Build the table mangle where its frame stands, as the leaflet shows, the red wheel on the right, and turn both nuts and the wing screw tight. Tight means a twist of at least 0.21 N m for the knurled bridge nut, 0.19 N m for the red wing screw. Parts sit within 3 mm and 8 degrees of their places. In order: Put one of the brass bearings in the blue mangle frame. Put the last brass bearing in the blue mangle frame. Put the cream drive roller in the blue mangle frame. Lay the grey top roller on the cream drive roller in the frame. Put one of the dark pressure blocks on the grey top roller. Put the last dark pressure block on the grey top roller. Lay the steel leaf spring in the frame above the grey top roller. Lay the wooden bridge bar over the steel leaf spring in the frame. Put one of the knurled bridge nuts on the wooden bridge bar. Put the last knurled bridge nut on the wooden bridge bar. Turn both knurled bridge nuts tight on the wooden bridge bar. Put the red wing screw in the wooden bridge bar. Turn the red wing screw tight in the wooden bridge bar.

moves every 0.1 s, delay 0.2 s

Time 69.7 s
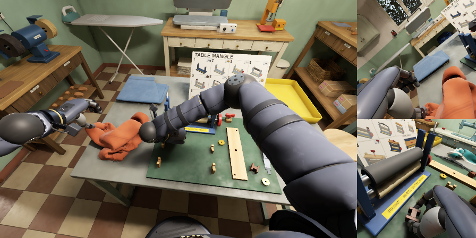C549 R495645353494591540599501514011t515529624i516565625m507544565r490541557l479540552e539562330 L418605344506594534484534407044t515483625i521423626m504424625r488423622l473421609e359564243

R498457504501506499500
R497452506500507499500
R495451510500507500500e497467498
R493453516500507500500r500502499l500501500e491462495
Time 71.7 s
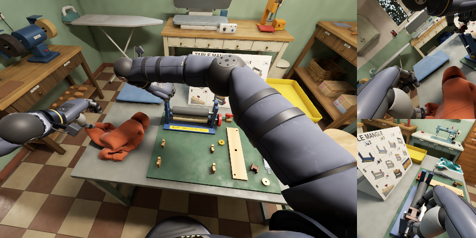C549 R484606378506591541599500486011t516529624i515565625m507545563r490543556l478542551e525551327 L418605344506594534484535407044t515483625i521423626m504424625r488423622l473421609e359564243

R500510500t501514496
R500513500i502487496
R500515500501500500500t500513496
R500515500503500499500
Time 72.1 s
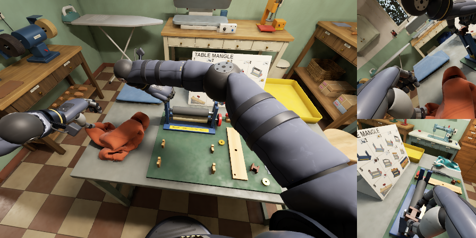C549 R484610378507591540599500484011t517529624i515565625m507545563r490543556l478542551e524555327 L418605344506594534484535407044t515483625i521423626m504424625r488423622l473421609e359564243

R500514499508500499500e503511500
R500512497513500498500e503516501
R500511497517500498500e504517500
R500511497518500497500e501519499
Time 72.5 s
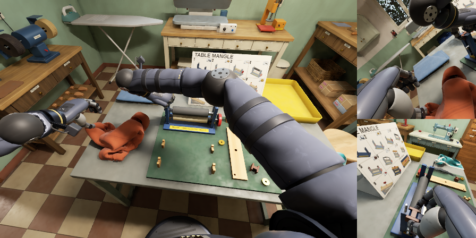C549 R484616378508587548599500484012t515528624i515565625m507545563r490543556l478542551e525561327 L418605344506594534484535407044t515483625i521423626m504424625r488423622l473421609e359565243

R500512497515500498500e499518498
R500515498511500498500e500519496
R500512500506500499500e498516497
R500508500t501509498i501492498e499511498
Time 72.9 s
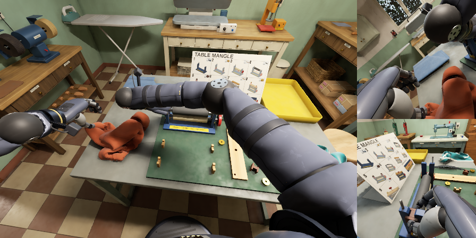C549 R484620378511573567599500484011t516529624i515564625m507545562r490543556l478542551e525569326 L418605344506594534484535407044t515483625i521423626m504424625r488423622l473421609e359564243

R500503500t500503499i500497499
Rt500499500i500500499
R501502500t500498500i500501500
Ri500501500
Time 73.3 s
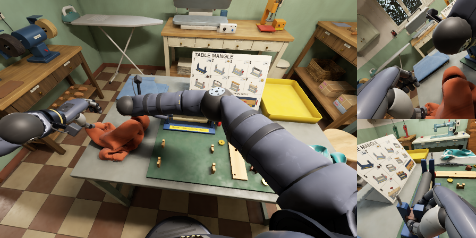C549 R484623378512570570599500484013t516528624i515566625m507545563r490543556l478542551e524571326 L418605344506594534484535407044t515483625i521423626m504424625r488423622l473421609e359564243

hold
R500500499t500499500i500503500
R500499497t500498500
R500498494i500504500
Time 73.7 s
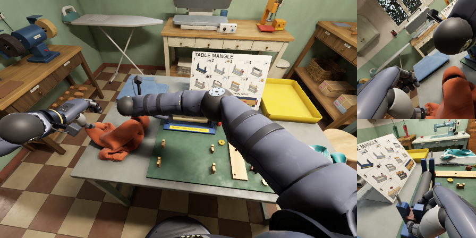C549 R484623378512571570599500484015t516525624i515567624m507545563r490543556l478542551e525571325 L418605344506594534484535407044t515483625i521423626m504424625r488423622l473421609e359564243

Rt500499500e501496501
Rm500499502r500499502l500499501
Rt500499500i500501501m500499504r500498504l501498502
Rr500498502
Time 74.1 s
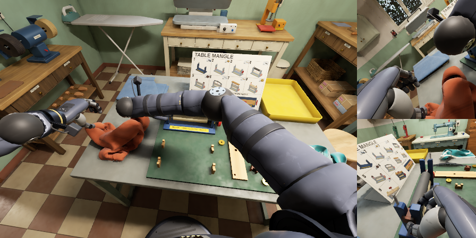C549 R484623376512571570599500484018t516524624i515570624m507545563r490543556l478542551e525570326 L418605344506594534484535407044t515483625i521423626m504424625r488423622l473421609e359564243

R500499499r500500502l500500502
R499497495e499492501
R499493490m500500501r500500501l500500501e499483502
R497486482m500500504r500500502l501499502e498472502
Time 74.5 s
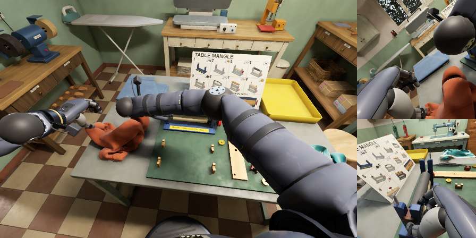C549 R484622375512571570599500484019t516523624i515570625m507544566r490542559l478540554e525569326 L418605344506594534484534407044t515483625i521423626m504424625r488423622l473421609e359564243

R497481476t499499501i500501500m500500505r500500503l501498503e496468502
R498483478m499500506r500501503e496471501
R499487484m499500502r500500502l501499502e496479499
R500492492m500500502r500500502l500500502e497487499
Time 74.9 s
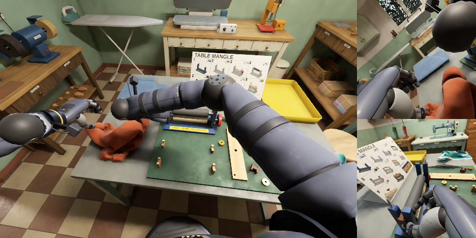C549 R483616367511570570599500484020t515523624i515571625m507544570r490542562l479539556e523556327 L418605344506594534484534407044t515483625i521423626m504424625r488423622l473421609e359564243

Rm500500502e499498500
Rm500500502r500500502
Rr500499501l500500501
R500499500
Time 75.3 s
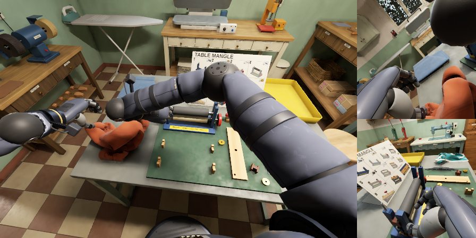C549 R483614364512571570599500484020t515522625i515572625m506544574r490542564l478539558e523554326 L418605344506594534484535407044t515483625i521423626m504424625r488423622l473421609e359564243

R500495500r500499501e499495500 L500495500e500496500
R500488500e499488500 L500488500e500488500
R500481500e499481500 L501481500e500481500
R500476499e500476500 L501475500e500477500
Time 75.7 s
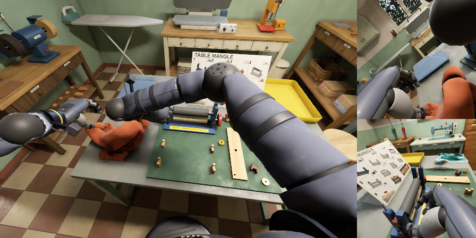C549 R483614364512571570599500484020t515522625i515572625m506544574r490541565l478539559e523554326 L418605344506594534484534407044t515483625i521423626m504424625r488423622l473421609e359564243

R501472499e500474500 L500471499e500476500
R501477500e500479500 L500477499e500479499
R500479500e500480500 L500480500e500480500
R500480500e499480500 L500480501e500480500
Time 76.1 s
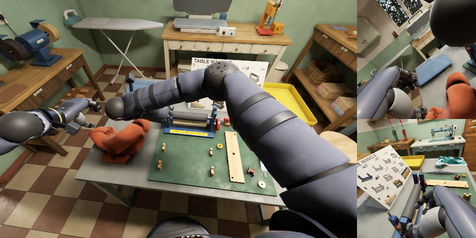C549 R483612364512571570599500484020t515522625i515572625m506544574r490541565l478539559e523553327 L418603344506594534484535407044t515483625i521423626m504424625r488423622l473421609e359564243

R500479500e499479500 L500479500e500479500
R500482500e499481500 L501481499e500480500
R500487500e498485500 L500486500e500482500
hold
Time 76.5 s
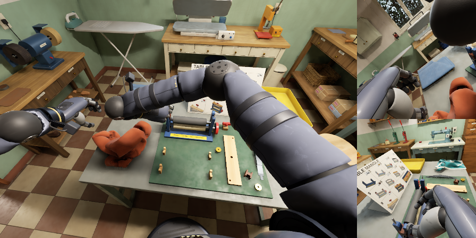C549 R482612364512571570599500484020t515522625i515572625m506544574r490541565l478539559e523553326 L418603344506594534484535407044t515483625i521423626m504424625r488423622l473421609e359564243

hold
R500500500
hold
hold
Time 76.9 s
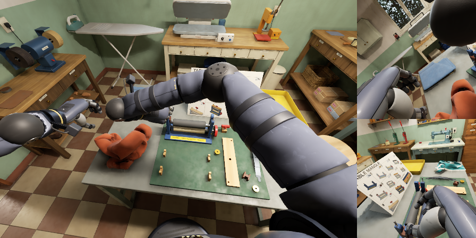C549 R482614364512571570599500484020t515522625i515572625m506544574r490541565l478539559e523554326 L418605344506594534484534407044t515483625i521423626m504424625r488423622l473421609e359564243

R506499497500501500500 L501499499
R512499494499502500500e509495503
R522503488498503500500e517492505
R532508482497504501500e522487506
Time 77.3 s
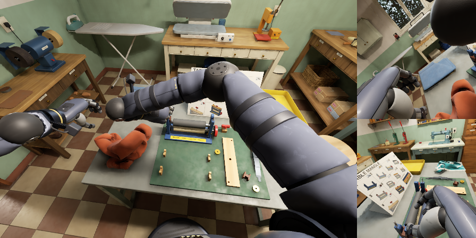C549 R485614363513571569598500482020t515522625i515572625m506544574r490541565l478539559e525553327 L418605344506594534484535407044t515483625i521423626m504424625r488423622l473421609e359564243

R540513478496505501500e523481505
R545516476495506501500e526485505
R546520475494506501500e531498506
R546522475494506501500t500499500e534506506
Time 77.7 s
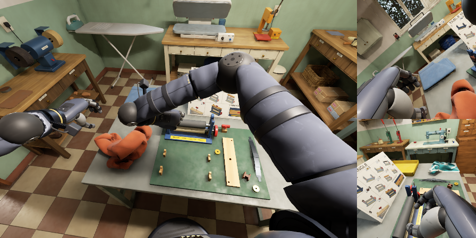C549 R499618355515574565597500477020t515522625i515572625m506544574r490541565l478539559e535547329 L418605344506594534484535407044t515483625i521423626m504424625r488423622l473421609e359564243

R545523476495506501500e533508504
R544522476495506501500e531506502
R544522476495506501500e528499501
R544521476495506502500e528498500
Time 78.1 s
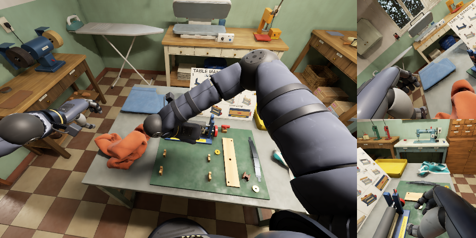C549 R519627343519579558595500469021t515522625i515572625m506544574r490541565l478539559e549549331 L418605344506594534484534407044t515483625i521423626m504424625r488423622l473421609e359564243

R544523475495506502500
R544524475495506501500e538518497
R544523476495506501500
R545523477495506502500
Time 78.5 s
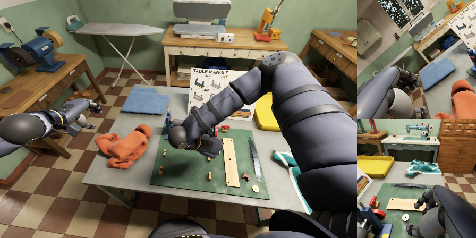C549 R541640331522584550592500460021t515521625i515572625m506544574r490541565l478539559e564553330 L418605344506594534484535407044t515483625i521423626m504424625r488423622l473421609e359564243

R544524477496506502500
R543524476496506502500e542516486
R541525476495506502500e551526478
R539526478495505503500e552530471
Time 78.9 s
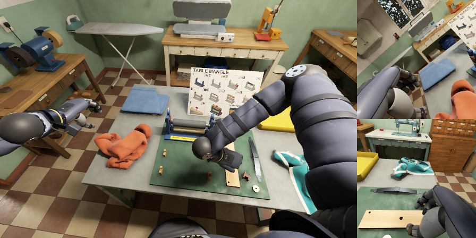C549 R558649321523587543588500453021t515521625i515572625m506544574r490541565l478539559e581559325 L418605344506594534484535407044t515483625i521423626m504424625r488423622l473421609e359564243

R534526482497505502500e542528471
R525524487498504501500e528522477
R515518492498502501500e515513486
R507511496499501501500e508508492
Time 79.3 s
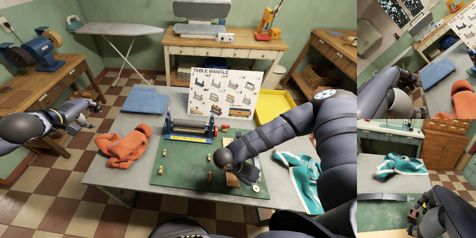C549 R573661312523590536584500446021t515521625i515572625m506544574r490541565l478539559e599571314 L418605344506594534484535407044t515483625i521423626m504424625r488423622l473421609e359564243

R501505499
R500502500
hold
hold
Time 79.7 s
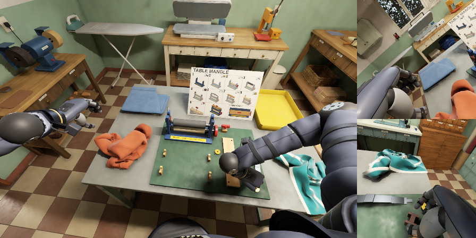C549 R576665310523591534583500445021t515521625i515572625m506544574r490541565l478539559e602573312 L418605344506594534484534407044t515483625i521423626m504424625r488423622l473421609e359564243

R500502499
R499505500
R499509500499500500500
R500511500e500510497
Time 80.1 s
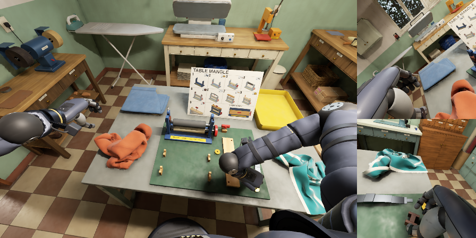C549 R576666310523591534583500445021t515521625i515572625m506544574r490541565l478539559e601574312 L418605344506594534484535407044t515483625i521423626m504424625r488423622l473421609e359564243

R500510500e502511495
R500507500e502509495
Re502504497
R500501499
